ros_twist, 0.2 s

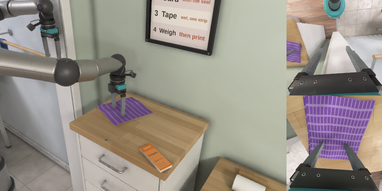R 450 -401 1034, -1 0 -100, -35 -94 0, 72. L 399 -39 1220, 0 0 -100, 0 100 0, 80. Camera -252 -1021 1617, 72 50 -48, 58 -82 3

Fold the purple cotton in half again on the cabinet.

right_twist: {linear: {x: -0.109, y: -0.005, z: 0.000}, angular: {x: -0.02, y: 0.01, z: -0.70}}
right_gripper: {position: 0.072}
left_twist: {linear: {x: 0.000, y: 0.000, z: 0.000}, angular: {x: 0.00, y: 0.00, z: 0.00}}
left_gripper: {position: 0.080}
